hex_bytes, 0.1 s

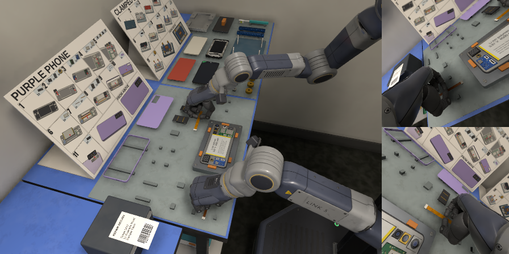R 9 639 680, 0 100 0, -97 0 26, 0, tips 17 36 106, 19 54 107, 6 44 73, -10 40 65, -21 39 59. L 26 639 361, 0 100 0, 96 0 -28, 0, tips 18 -39 106, 20 -50 108, 7 -45 64, -10 -42 57, -22 -41 52. Base. Camera 636, -2 71 71, 100 3 0

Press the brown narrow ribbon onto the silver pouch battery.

8017F97FC800800800FFF8008008008008008008018017EB8018067EB800800800800800800800800800FFF800800800800800800800800800800800800800800800800800800
